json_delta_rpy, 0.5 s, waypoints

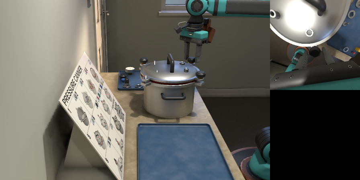R 462 -87 1049, 0 0 -100, 59 -81 0, 47. Camera 820 1115 1439, -9 -91 -40, -100 9 0

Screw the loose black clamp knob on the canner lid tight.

{"arm": {"position": {"x": -0.1, "y": 0.5, "z": 1.1}, "rotation": {"roll": -0.2, "pitch": 0.0, "yaw": 71.3}}}
